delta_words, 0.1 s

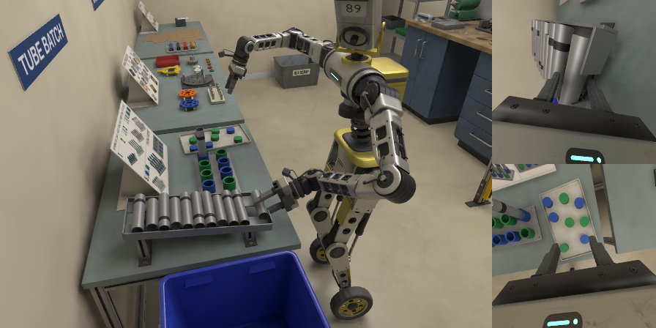R -103 598 1527, -41 91 -9, -20 0 98, 56. L 17 776 898, -91 38 -19, 37 93 8, 53. Base. Camera 1665, -2 55 83, 100 4 0

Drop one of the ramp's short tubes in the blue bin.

R right 0 L left 3 down 1 near 1 close 40 B500500500
